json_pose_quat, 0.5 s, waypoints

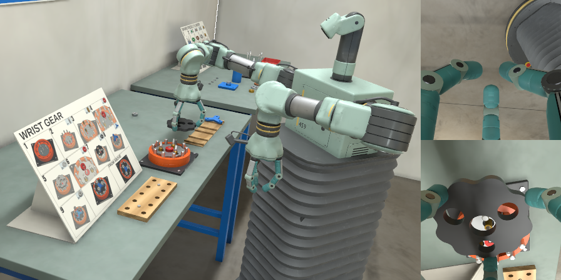R 386 -347 119, -1 -1 -100, -9 100 -1, 97, tips 0 -54 147, 40 22 146, -60 34 146. L 410 165 141, 0 0 -100, -16 -99 0, 21, tips 0 18 146, 16 -9 147, -16 -9 147. Base. Camera 1030 954 676, -46 -80 -39, -88 46 11
{"right": {"position": [0.386, -0.347, 0.119], "rotation": [0.004, 0.044, -0.999, 0.003], "gripper": 0.097, "thumb": [0.000, -0.054, 0.147], "index": [0.040, 0.022, 0.146], "middle": [-0.060, 0.034, 0.146]}, "left": {"position": [0.410, 0.165, 0.141], "rotation": [0.001, -0.997, 0.079, 0.000], "gripper": 0.021, "thumb": [0.000, 0.018, 0.146], "index": [0.016, -0.009, 0.147], "middle": [-0.016, -0.009, 0.147]}, "base": [0.000, 0.000, 0.000]}

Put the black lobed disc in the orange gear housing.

{"right": {"position": [0.451, -0.287, 0.115], "rotation": [0.001, -0.397, -0.918, 0.002], "gripper": 0.082, "thumb": [0.000, -0.033, 0.144], "index": [0.013, 0.008, 0.138], "middle": [-0.026, 0.014, 0.145]}, "left": {"position": [0.409, 0.165, 0.141], "index": [0.016, -0.009, 0.146], "middle": [-0.017, -0.009, 0.146]}}
